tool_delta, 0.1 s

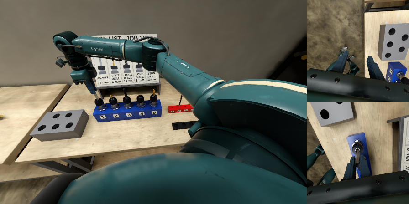R -294 319 391, -1 100 -1, -11 1 99, 11. L -502 283 102, 0 100 0, 17 0 99, 50. Base. Head -40 46. Camera 1334, 0 72 70, 100 0 0

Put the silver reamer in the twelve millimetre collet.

R500500500499500500529 L500500500500500500500 B500500500 E500500
